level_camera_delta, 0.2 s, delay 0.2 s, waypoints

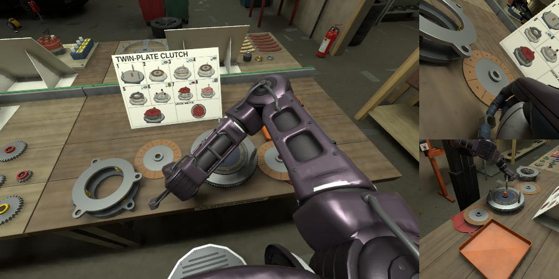R -121 535 235, -1 100 0, -51 0 86, 7, tips 15 25 91, 15 50 92, 5 38 54, -8 35 49, -18 35 44. Base. Head -13 52. Camera 1431, 0 79 62, 100 0 0

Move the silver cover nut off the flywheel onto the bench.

R499536498499500499493t500504499i501496498m500499501r500499501l501499501 B500500500
